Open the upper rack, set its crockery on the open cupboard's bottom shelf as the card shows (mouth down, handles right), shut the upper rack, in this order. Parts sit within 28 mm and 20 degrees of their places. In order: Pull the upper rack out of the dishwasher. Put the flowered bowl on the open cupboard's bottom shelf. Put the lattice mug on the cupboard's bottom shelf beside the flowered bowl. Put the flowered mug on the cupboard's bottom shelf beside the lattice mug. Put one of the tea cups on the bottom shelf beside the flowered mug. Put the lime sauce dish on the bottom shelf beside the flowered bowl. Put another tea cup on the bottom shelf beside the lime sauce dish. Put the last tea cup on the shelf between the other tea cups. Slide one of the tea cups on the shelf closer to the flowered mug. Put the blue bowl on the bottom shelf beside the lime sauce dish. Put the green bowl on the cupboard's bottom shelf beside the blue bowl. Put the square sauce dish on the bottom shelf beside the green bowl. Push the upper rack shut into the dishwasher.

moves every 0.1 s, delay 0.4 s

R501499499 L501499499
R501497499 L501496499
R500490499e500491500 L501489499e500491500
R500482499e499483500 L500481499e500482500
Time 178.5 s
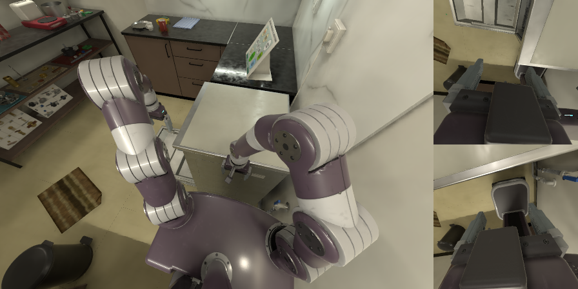C557 R521665314500600500595500470094e536547282 L431640367500600500595500470094e450544312 E517556

R500479499e499479501 L500479499e500479501
R501483498e499482502 L501483498e500482501
R501489499e499489501 L501488499e500488501
R501496499
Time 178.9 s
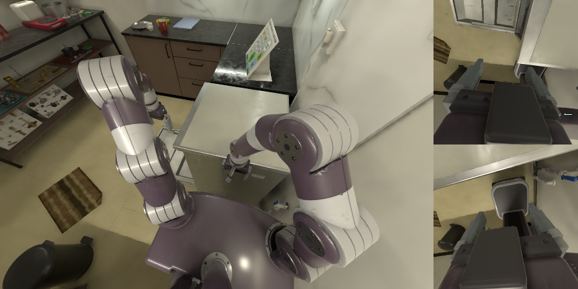C557 R521664314500600500595500469094e537548281 L431639367500600500595500470094e450545312 E517556

hold
hold
hold
hold
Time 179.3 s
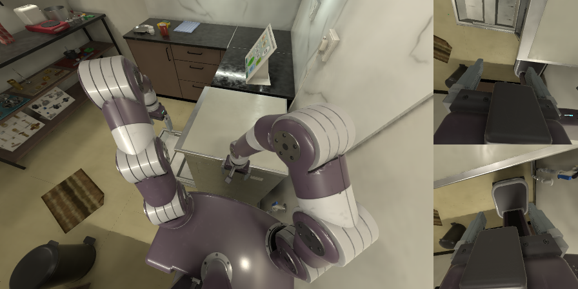C557 R521665314500600500595500469094e536547282 L431640367500600500595500470094e450544312 E517556

E498491
E492469
E485442
E481426
E483432
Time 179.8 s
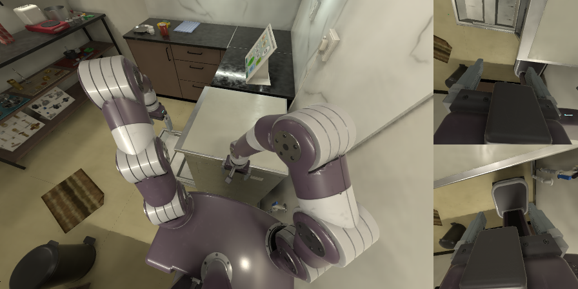C557 R521665314500600500595500469094e536547282 L431640367500600500595500470094e450544312 E517556

E489456
hold
hold
hold
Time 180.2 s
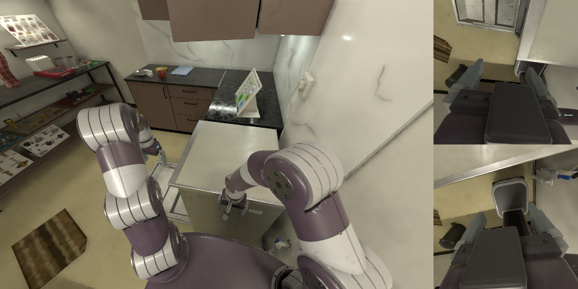C543 R516670312500600500597500475094e533552281 L423645360500600500597500476094e445549306 E514542

hold
hold
hold
E504501
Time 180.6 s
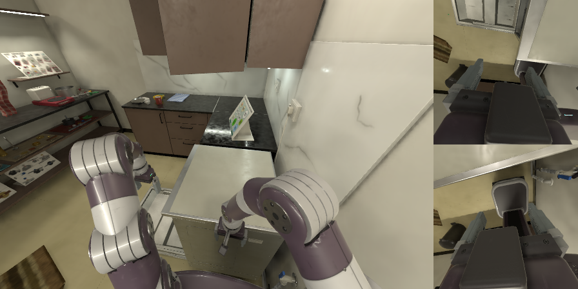C537 R513672312500600500598500478094e532555281 L419647357500600500598500479094e443552304 E512536

E522502
E553505
E586507
E613510
E625510
E621510
E601508
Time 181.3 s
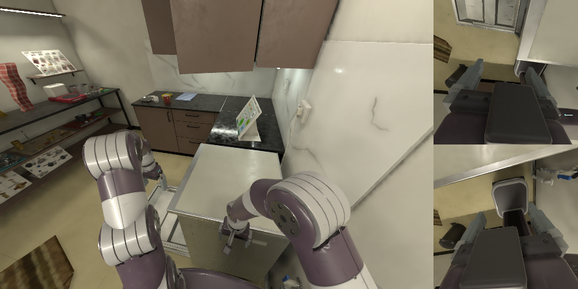C537 R521672311500600500595500470094e536554278 L431647363500600500596500471094e450552308 E517536

E569506
hold
hold
hold
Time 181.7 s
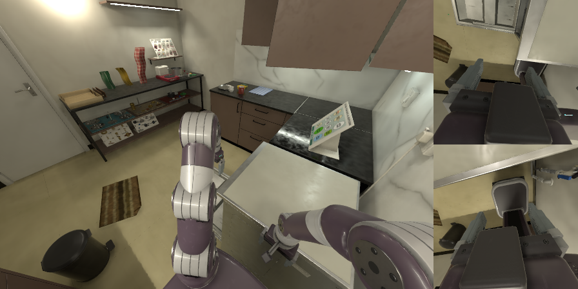C540 R559671290500600500568500427094e557553254 L506646380500600500569500428094e496551323 E546539

hold
hold
hold
hold
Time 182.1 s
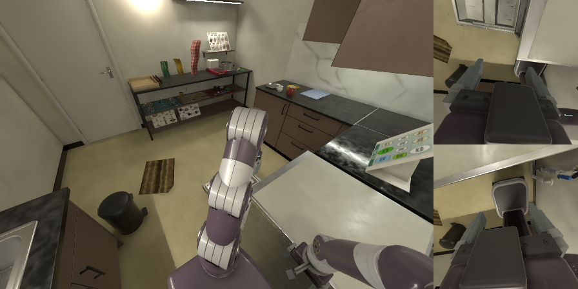C541 R572671274500600500549500413094e562553240 L542646374500600500550500414094e519550321 E560540

B500501500
B500505500
B499510499
B499514498
L498500500 B499519498
B499524498
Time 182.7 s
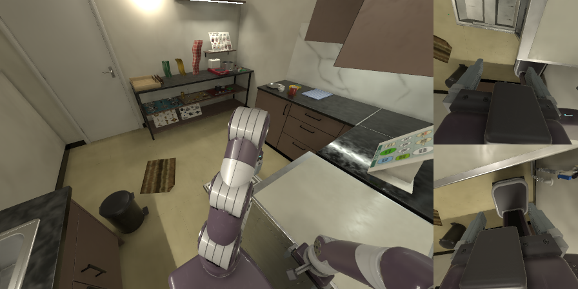C541 R572671274500600500549500413094e562553240 L542646374500600500550500413094e519550321 E560540

B498528497
B498533497
B498537497
B498540496
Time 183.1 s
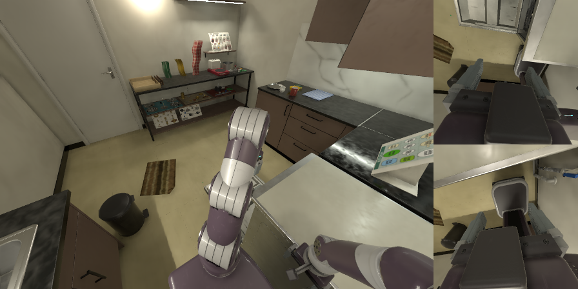C541 R572671274500600500549500413094e562553239 L542646374500600500550500413094e520550320 E560540

B498545495
B498549495
B497552495
B497555495
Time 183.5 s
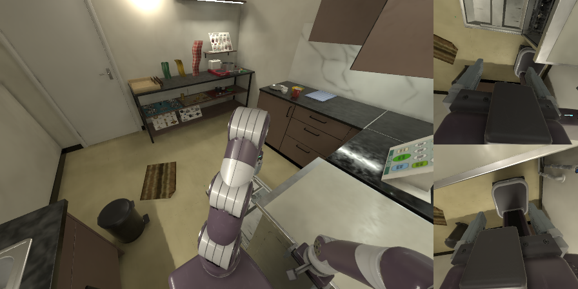C541 R572671274500600500549500413094e563553238 L542646374500600500550500413094e520550319 E560540

B497558495
B497560494
B497563494
B497565494
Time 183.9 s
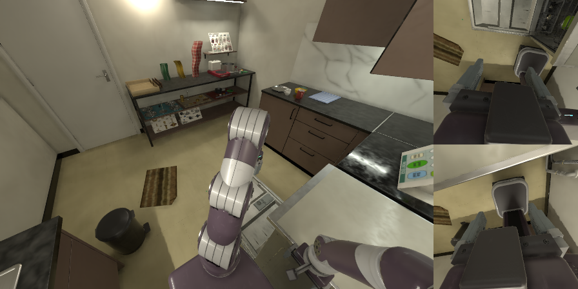C541 R572671274500600500549500413094e563553237 L542646374500600500550500413094e521550319 E560540

B496567493
B496568493
B496570493
B496571494
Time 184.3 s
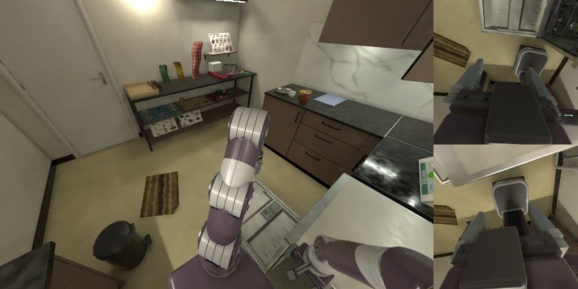C541 R572671274500600500549500413094e563553237 L542646374500600500550500413094e521550318 E560540

B496571493
B497571493
B497571493
B496570493
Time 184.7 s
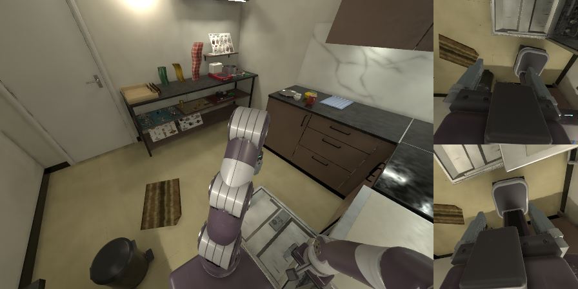C541 R572671274500600500549500413094e564553237 L542646374500600500550500413094e521550318 E560540

B496570493
B497568494
B497566494
B497566494
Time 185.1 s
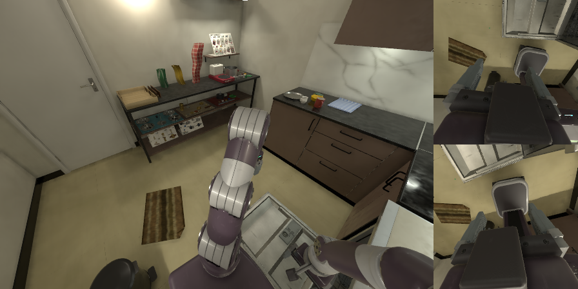C541 R573671274500600500549500413094e564553236 L542646374500600500550500413094e521550317 E560540

B497562494
B497560494
B496559494
B497555495
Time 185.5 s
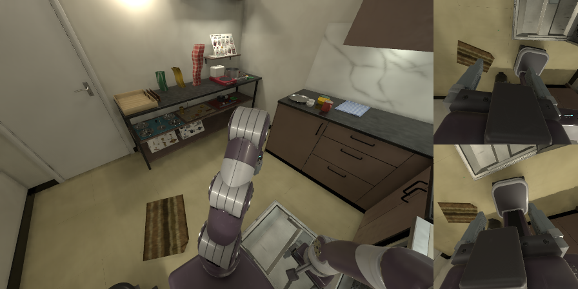C541 R573671274500600500549500413094e564553237 L543646374500600500550500413094e521550318 E560540

B497552495
B497549495
B498545495
B498541496
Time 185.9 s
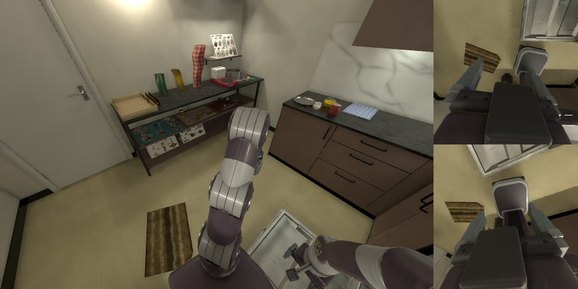C541 R573671274500600500549500413094e563553237 L543646374500600500550500413094e521550318 E560540

B498537497
B498532497
B499528497
B499524498
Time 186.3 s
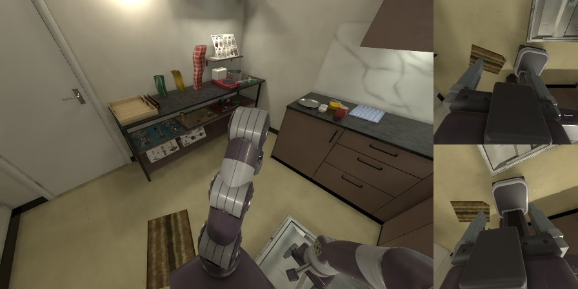C541 R573671274500600500549500413094e563553237 L543646374500600500550500413094e521550318 E560540

B499519498
B499515498
B499510499
B500505500
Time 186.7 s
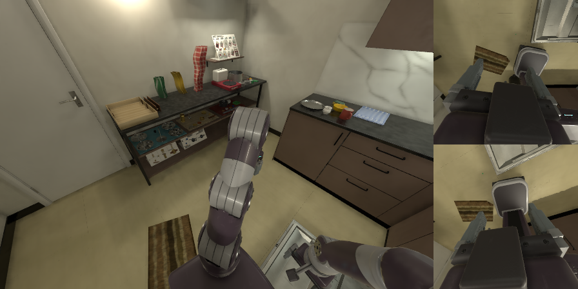C541 R573671274500600500549500413094e563553238 L543646374500600500550500413094e520550319 E560540

B500503498
B500506492
B500512483
B500519475
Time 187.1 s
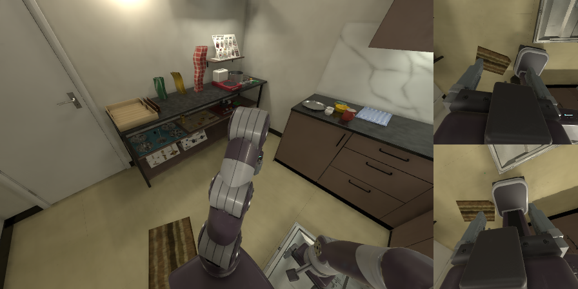C541 R573671274500600500549500413094e562553239 L543646373500600500550500413094e520550320 E560540

B501525467
B502531458
B502536450
B502541444
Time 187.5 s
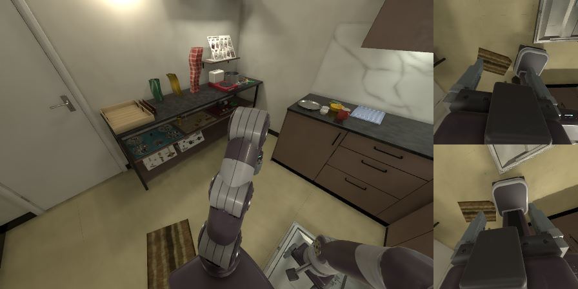C541 R572671275500600500549500413094e562553240 L542645374500600500550500413094e518550321 E560540

B503546438
B503549433
B504552429
B504555425
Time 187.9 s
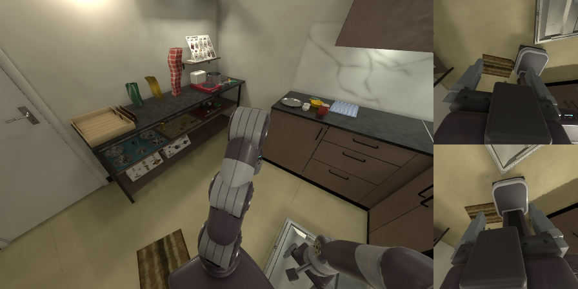C541 R572671274500600500549500413094e563553239 L542646374500600500550500413094e518550319 E560540

B504557422
B505558421
B505559420
B504558421
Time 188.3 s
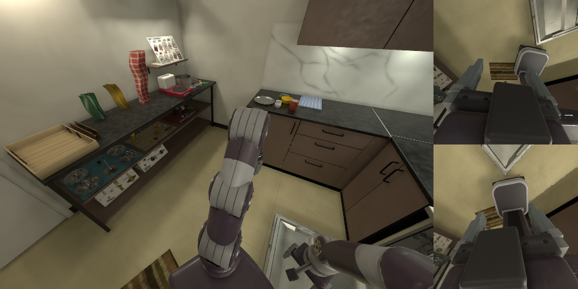C541 R573671274500600500549500413094e563553239 L543646374500600500550500413094e519550319 E560540

B504556423
B504555425
B504554427
B504550432
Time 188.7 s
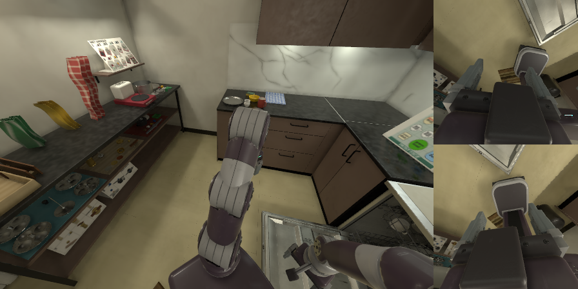C541 R573671274500600500549500413094e563553238 L543646374500600500550500413094e519550318 E560540

B503546437
B503542443
B502537449
B501531457
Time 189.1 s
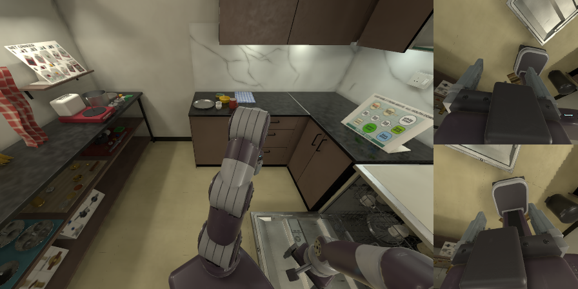C541 R573671274500600500549500413094e563553238 L543646374500600500550500413094e519550319 E560540

B501526465
B501520473
B500514481
B500507490
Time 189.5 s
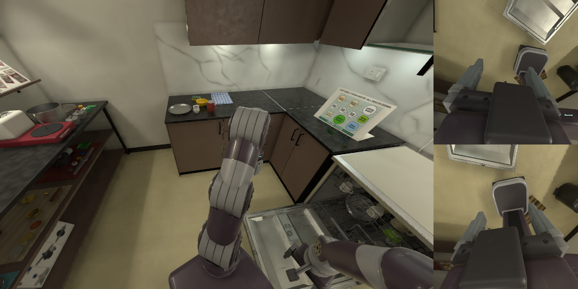C541 R573671274500600500549500413094e563553238 L543646373500600500550500413094e519550319 E560540

B500503497
B500506498
B500513494
B500520491
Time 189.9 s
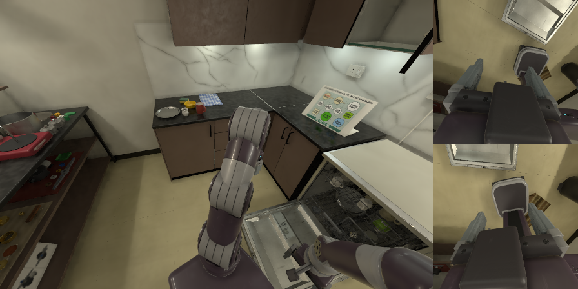C541 R573671274500600500549500413094e562553239 L543646373500600500550500413094e519550320 E560540

B500526488
B500532485
B500539481
B501544479
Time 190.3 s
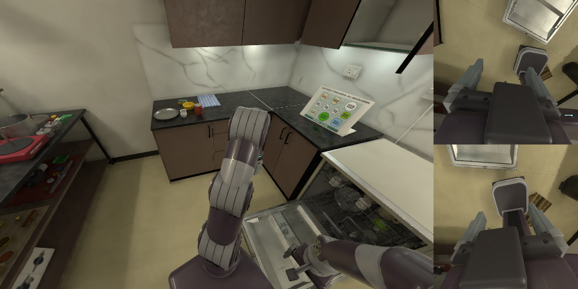C541 R572671275500600500549500413094e562553240 L542645374500600500550500413094e519550321 E560540

B501549477
B501554474
B501558472
B501560471
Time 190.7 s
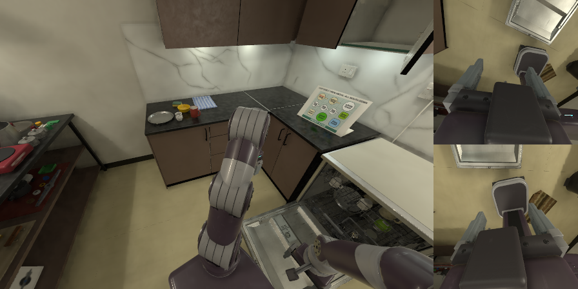C541 R572671274500600500549500413094e563553239 L542646374500600500550500413094e520550320 E560540

B501563470
B501566469
B501568468
B502568467
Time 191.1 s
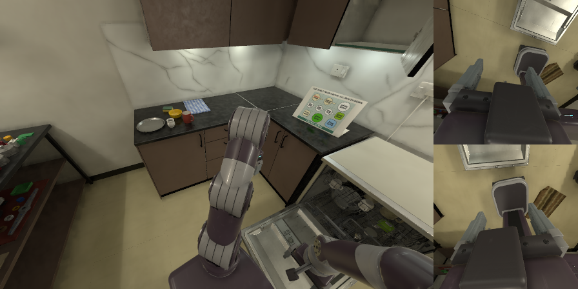C541 R573671274500600500549500413094e563553238 L542646374500600500550500413094e520550318 E560540

B502568467
B501567468
B501566468
B501564469
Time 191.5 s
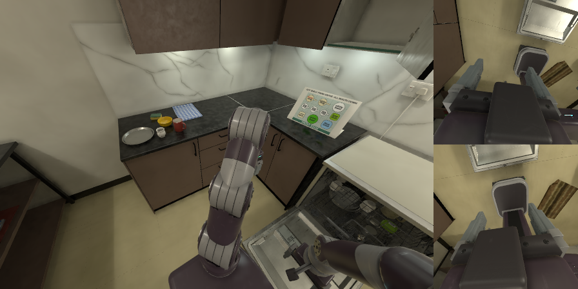C541 R573671274500600500549500413094e564553237 L543646374500600500550500413094e520550318 E560540

B501561471
B501558473
B501554474
B501550476
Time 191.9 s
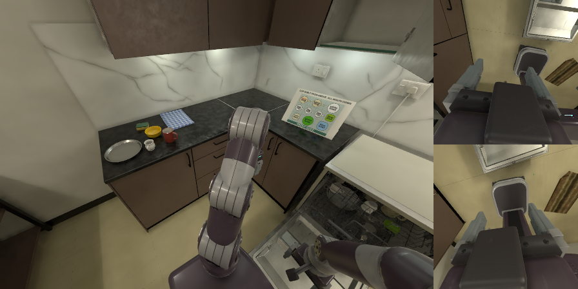C541 R573671274500600500549500413094e564553237 L543646374500600500550500413094e520550318 E560540

B501545479
B500539481
B500533484
B500527487
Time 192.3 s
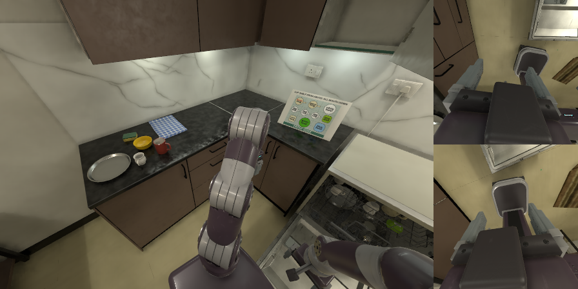C541 R573671274500600500549500413094e563553237 L543646374500600500550500413094e520550318 E560540

B500521490
B500514493
B500507497
B500504497
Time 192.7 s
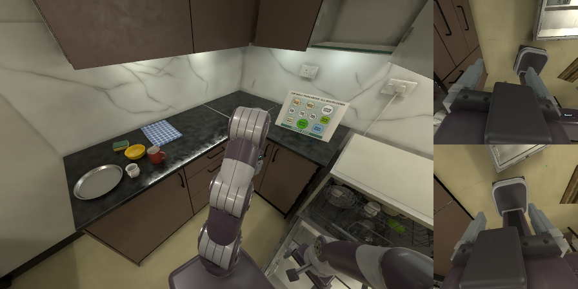C541 R573671274500600500549500413094e563553238 L543646373500600500550500413094e520550319 E560540

B500506492
B499511484
B499516476
B499522467
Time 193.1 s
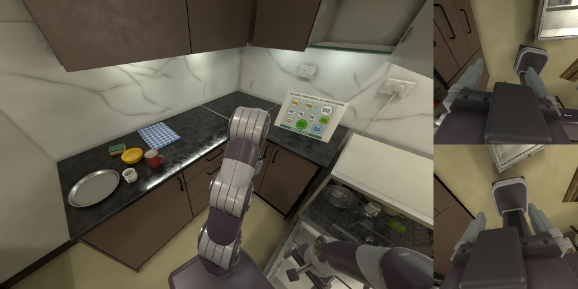C541 R573671274500600500549500413094e562553239 L543646373500600500550500413094e520550320 E560540

B498528459
B498534452
B499538446
B499542439
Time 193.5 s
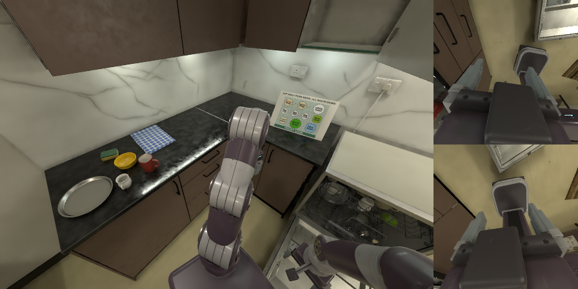C541 R572671274500600500549500413094e562553240 L542646374500600500550500413094e519550321 E560540

B499545434
B499549430
B499551426
B499554422
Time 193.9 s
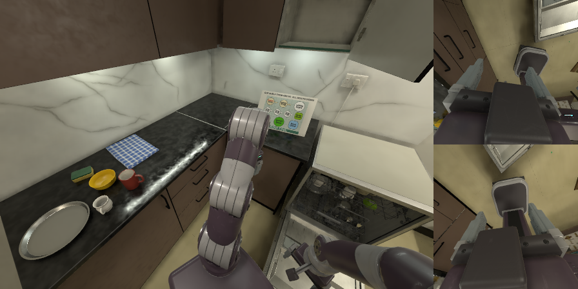C541 R573671274500600500549500413094e563553239 L542646374500600500550500413094e519550320 E560540

B499555421
B499555420
B499555420
B500555421
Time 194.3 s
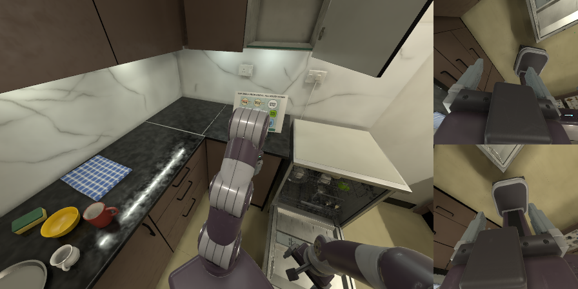C541 R573671274500600500549500413094e563553239 L543646374500600500550500413094e519550319 E560540

B500553423
B499551427
B499549430
B499546434
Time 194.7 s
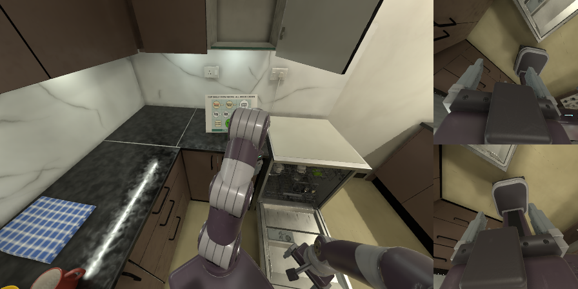C541 R573671274500600500549500413094e564553239 L543646374500600500550500413094e519550319 E560540

B499541440
B498538445
B498533452
B499528459
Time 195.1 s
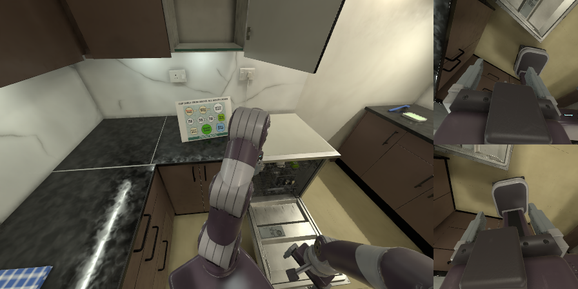C541 R573671274500600500549500413094e563553239 L543646374500600500550500413094e519550319 E560540

B499523467
B499517475
B499511483
B500505492
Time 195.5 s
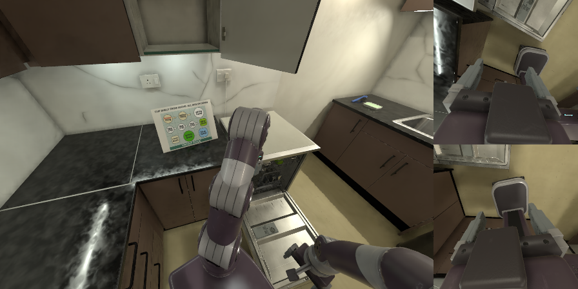C541 R573671274500600500549500413094e563553239 L543646374500600500550500413094e519550319 E560540

B501506495
B504517491
B508531484
B511543477
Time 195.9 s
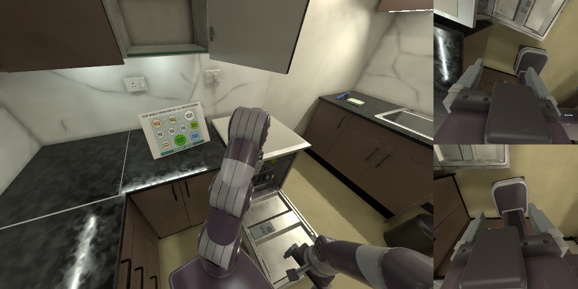C541 R573671274500600500549500413094e562553239 L543646373500600500550500413094e520550320 E560540

B513550473
B514553471
B513551471
B512545475
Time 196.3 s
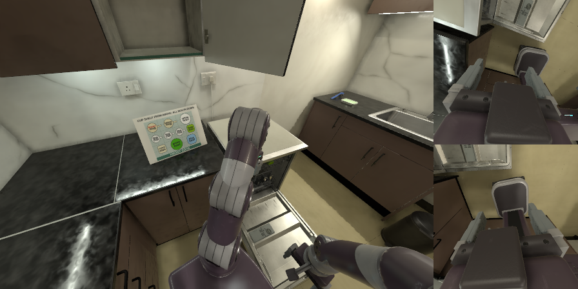C540 R572671275500600501549501413094e562553240 L542645375500600501550501413094e519550321 E560540

B509535481
B505522488
hold
hold
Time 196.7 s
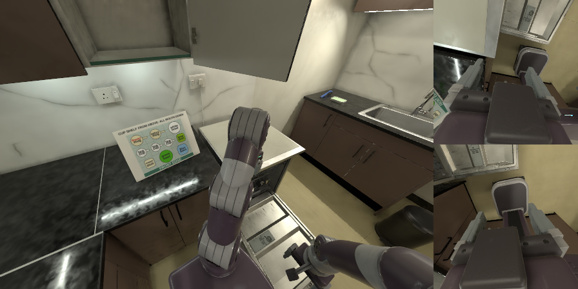C541 R573671274500600500549500413094e563553237 L543646374500600500550500413094e519550318 E560540

hold
hold
hold
hold
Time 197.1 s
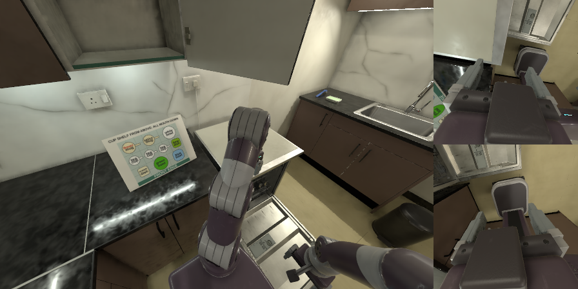C541 R573671273500600500549500413094e562553238 L543646373500600500550500413094e520550319 E560540

hold
hold
R507503513505500498460 L496501485
R514507530511501496460 L493504471
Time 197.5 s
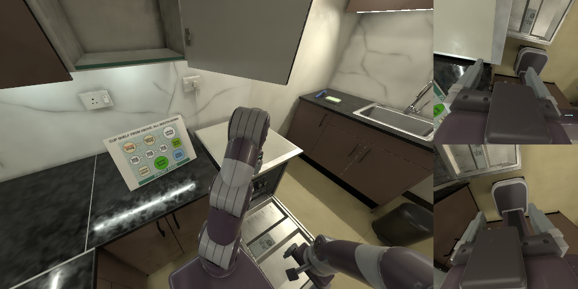C541 R573671274500600500549500413094e562553239 L542646374500600500550500413094e519550321 E560540

R521509544516501495460 L490505458
R526510553520501493479 L487505449
R529509556522501492500 L486505445
R532506558524501491500 L487504445
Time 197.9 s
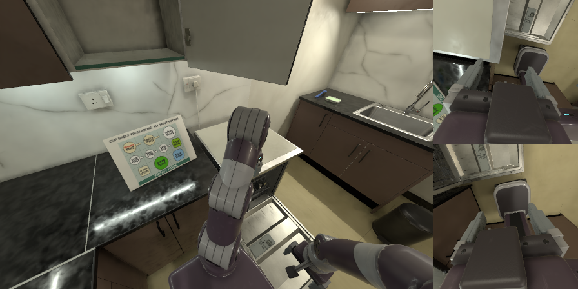C541 R575672279502600505549504413079e562554241 L541647370500600500550500413094e519549319 E560540

R535502558525502490500 L489503454
R536501556526502490500 L491502464
R530504552526500492500 L495501480
R521509549525498497500
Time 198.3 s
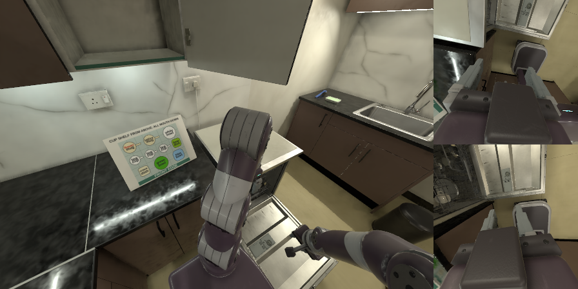C541 R586677302512594533549523416043e566561248 L536649348500600501550501413094e514543306 E560540

R505519542522495505500 L500499499
R490529533518491513500
R476535521514487520500
R467539508510485524500
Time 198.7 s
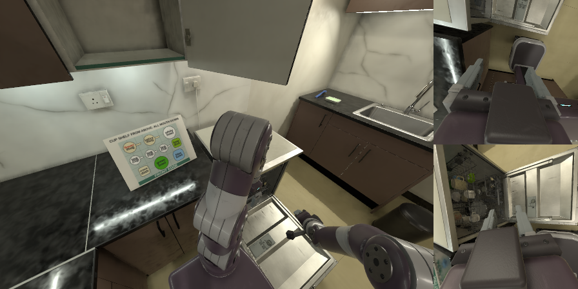C541 R601679327523574564552546428043e573574257 L533651336500600501550500413094e510541297 E560540

R462540496505485525500
R461539487500485526500
R465532482498487522500
R474524482497490517500
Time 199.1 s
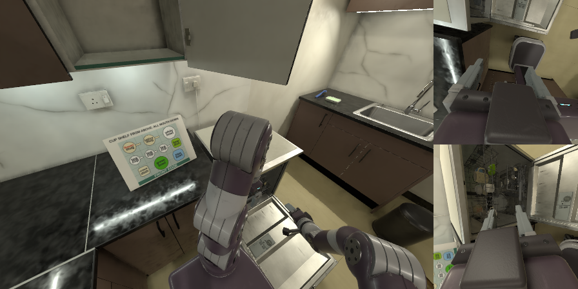C541 R595693340497558581547572449043e581594265 L533651336500600500550500413094e510541296 E560540

R485512488498494510500
hold
hold
R500499499500499500500
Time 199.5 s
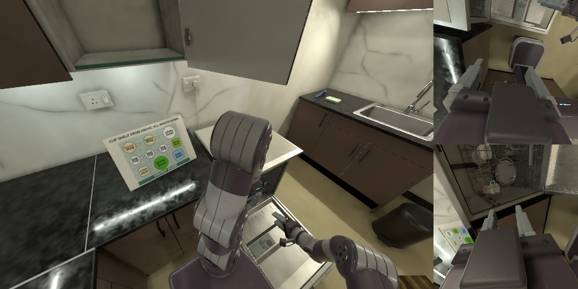C541 R579709335463551577528586457043e587613267 L533650336500600500550500413094e510541296 E560540

hold
hold
hold
hold
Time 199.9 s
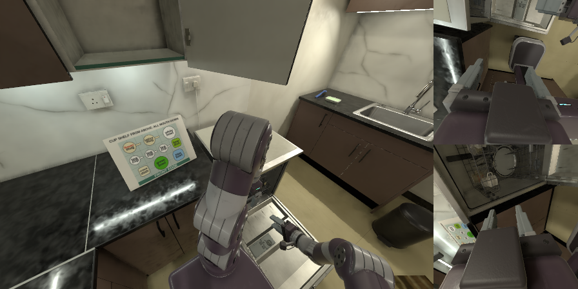C541 R577711333457550575525587456043e589617267 L533650336500600500550500413094e510541296 E560540

R499499499 L499498498
R499498499
hold
L500499498
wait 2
